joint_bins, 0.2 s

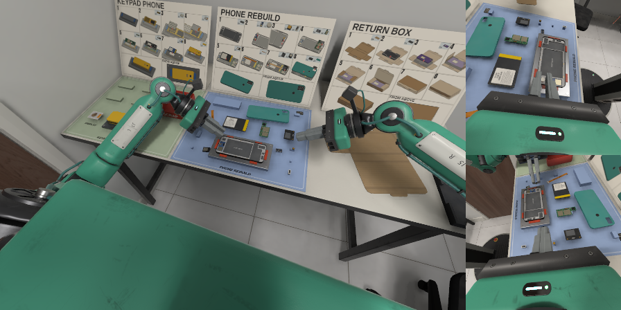R joints 64 43 -71 106 -72 53 -47, 547 -33 97, -6 81 -58, 100 8 1, 0. L joints 19 41 -12 111 -87 85 -53, 518 215 54, 5 -80 -60, -100 -7 0, 9. Torso joints 555. Base. Camera 123 25 534, 54 20 -81, 34 -94 0

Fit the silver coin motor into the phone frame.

128 128 128 128 128 128 128 0 128 127 127 128 127 127 127 21 128 128 128 128
